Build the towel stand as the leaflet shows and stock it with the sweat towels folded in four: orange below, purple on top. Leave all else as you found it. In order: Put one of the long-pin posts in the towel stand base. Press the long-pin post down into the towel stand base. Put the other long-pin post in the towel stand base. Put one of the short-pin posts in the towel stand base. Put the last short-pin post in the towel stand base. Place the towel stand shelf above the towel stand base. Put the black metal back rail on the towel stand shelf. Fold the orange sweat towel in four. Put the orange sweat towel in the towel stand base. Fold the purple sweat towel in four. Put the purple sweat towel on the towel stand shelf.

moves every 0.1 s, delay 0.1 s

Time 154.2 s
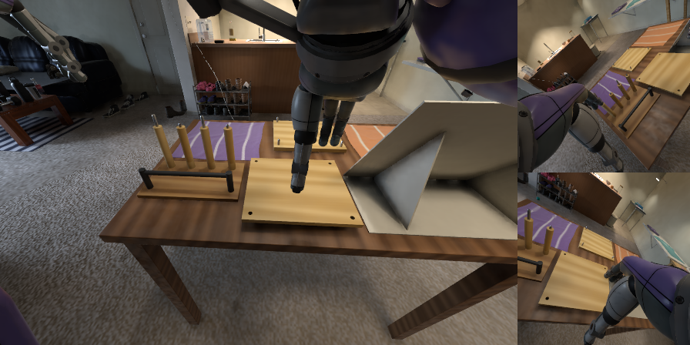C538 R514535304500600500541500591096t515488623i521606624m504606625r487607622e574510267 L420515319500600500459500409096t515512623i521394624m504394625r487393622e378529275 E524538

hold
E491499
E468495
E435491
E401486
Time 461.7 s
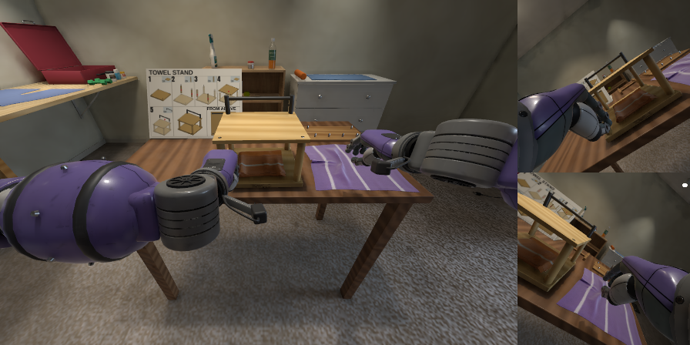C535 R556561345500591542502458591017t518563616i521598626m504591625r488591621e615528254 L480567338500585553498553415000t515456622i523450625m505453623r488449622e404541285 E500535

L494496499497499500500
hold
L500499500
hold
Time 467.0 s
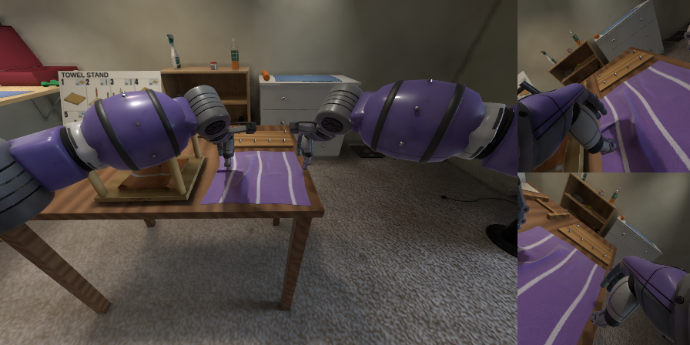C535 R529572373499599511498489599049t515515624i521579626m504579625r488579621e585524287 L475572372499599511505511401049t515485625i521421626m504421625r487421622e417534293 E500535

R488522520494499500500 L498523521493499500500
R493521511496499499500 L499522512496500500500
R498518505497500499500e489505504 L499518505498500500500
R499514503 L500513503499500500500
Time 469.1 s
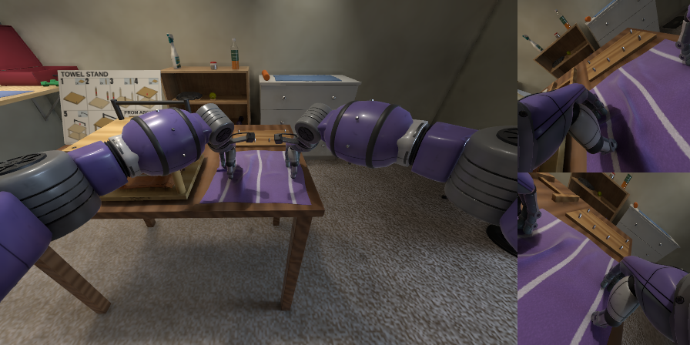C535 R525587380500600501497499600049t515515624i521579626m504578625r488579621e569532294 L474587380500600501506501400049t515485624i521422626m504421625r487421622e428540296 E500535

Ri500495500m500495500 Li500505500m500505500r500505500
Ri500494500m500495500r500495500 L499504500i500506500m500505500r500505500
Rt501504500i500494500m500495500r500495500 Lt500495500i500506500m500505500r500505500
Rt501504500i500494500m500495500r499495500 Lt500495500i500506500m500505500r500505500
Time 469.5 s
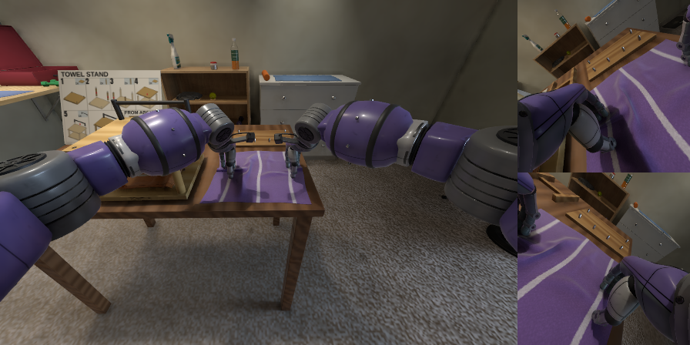C535 R525586380500600501497499600040t514518624i521573626m504573625r488574621e569532294 L474587380500600501506501400041t515483625i521427626m504427625r487426622e428540296 E500535

Rt500504500i500494500m500495500r499495500 Lt500495500i500506500m500505500r500505500
Rt500505500i500494500m500495500r500495500 Lt500494500i500506500m500505500r500505500
Ri500494500m500495500r500495500 Lt500494500i500506500m500505500r500505500
Rt500505500i500493499m500495500r500495500 Lt500493500i500506500m500505500r500505500
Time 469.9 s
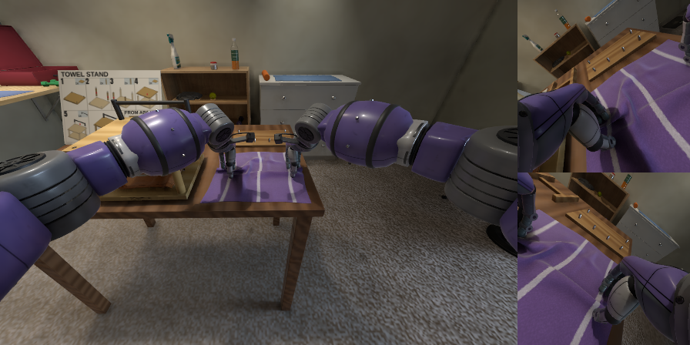C535 R525586380500600501497499600029t515521624i521565626m504566625r487567621e569532294 L474587380500600501506501400030t515479625i521436626m504434625r487434622e428540296 E500535

Rt500505500i500493499m500495500r500495500 Lt500493500i500506500m500505500r500505500
Rt500505500i500494500m500495500r500495500 Lt500492500i500507500m500505500r500505500
Rt501506500i500496500m500495500r500495500 Lt500492500i500507500m500505500r500506500
Rt501506500i500495500m500495500r500495500 Lt500492499i500507499m500505500r500506500
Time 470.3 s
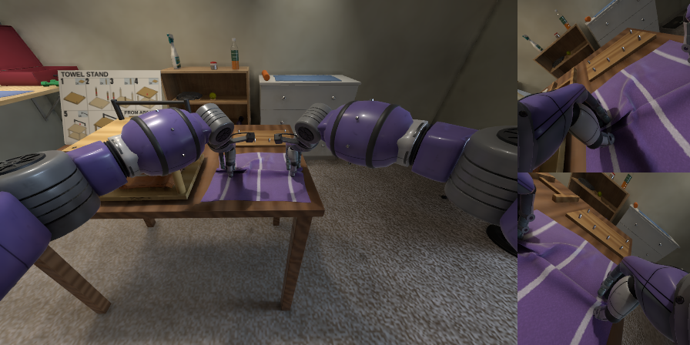C535 R525586380500600501497499600020t514524625i521558625m504560625r487561621e569532294 L474587380500600501506501400019t515475625i521442626m504440625r487439622e428540296 E500535

Rt500507500i500495500m500495500r500495500 Lt500491499i500507499m500505500r500506500
Rt500507500i500495500m500495500r500495500 Lt500492499i500506499m500506500r500506500
Rt500507500i500495500m500495500r500495500 Lt500494500i500505499m500506500r501506500
Rt500507500i500494499m500495500r500495500 Lt500494500m500506500r501506500
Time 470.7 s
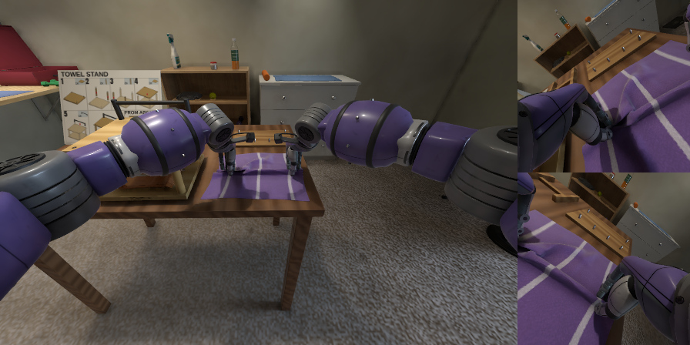C535 R525586380500600501497499600008t515530625i521553626m504554625r487555622e569532294 L474587380500600501506501400003t515466625i521450626m504446626r487447622e428540296 E500535

Rt500507500m500494500r500495500 Lt500493500m500506500
Rt501508499r500495500 Lt501494499i499504499m500502499
Rt501507498m500498499 Lt501488497i499507498m500504498
Rt501512496i500494498m500497498 Lt502484495i499508497m501505497
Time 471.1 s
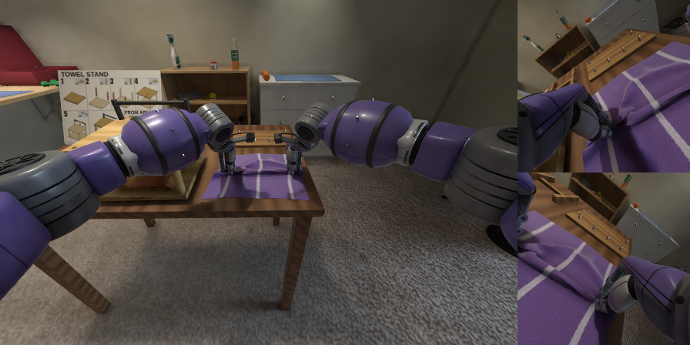C535 R525586380500600501497499600000t514534626i521549625m504548626r487549622e569532294 L474586380500600502506502400000t514465626i521451625m504451626r488452622e428540296 E500535

Rt502516495i499492497m501496498
hold
hold
hold
hold
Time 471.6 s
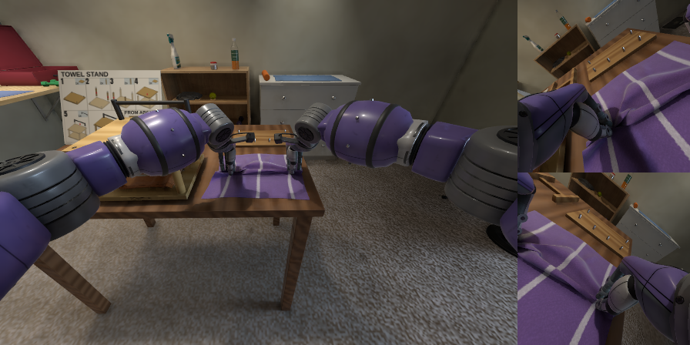C535 R525586380500600501497499600000t514536625i521548625m504548626r487547622e569532294 L474587380500600502506502400000t515464626i522451625m504451626r488453622e428540296 E500535

R500502501t502520493i499489495m500495497 L500503501t502480493i498511496m500507497
R500500501t503524491i499487494m500494496 L500501501t502476490i498513494m500508496
R500497501501500500500t503524491 L500498500
R500494500 L500495500t502476490
R500490500 L500491500i493511495e500492500
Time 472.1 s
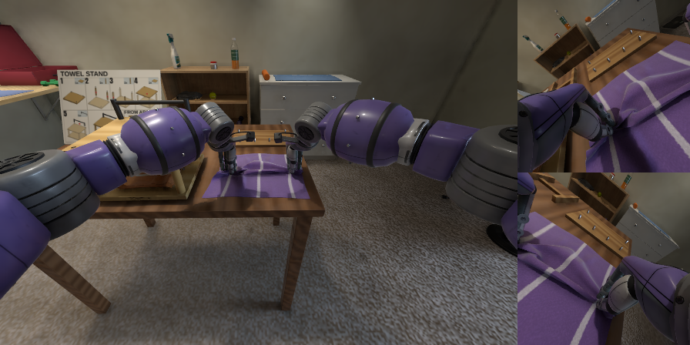C535 R525585380500600502497498600000t514537625i519549625m504548625r487547622e570531294 L474585380500600501506501400000t517463625i526453625m503454625r488453622e428539296 E500535

R501487500 L499487500
R501484499 L498483500
R502481499 L498480500t502477491i501516493
R502477499 L498477500
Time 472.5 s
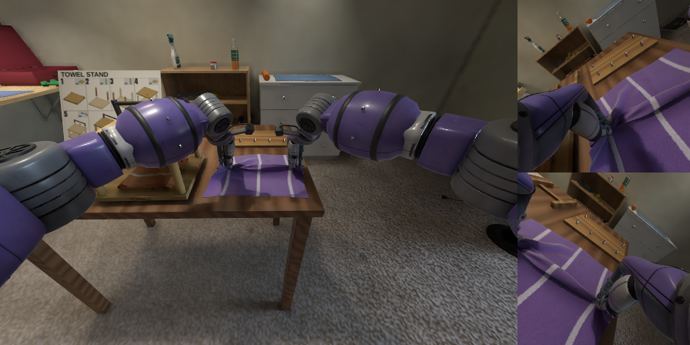C535 R525580380500600502497498600000t514537625i519549625m504548625r487547622e570529294 L474580380500600501506501400000t515462625i517448626m503454625r488453622e428537296 E500535

R502475499 L498475500
R502473499 L499473500501500500500
R502472500501500500500e501485498 L499472500i496516493
R501472501e499484498 L500471501501500500500
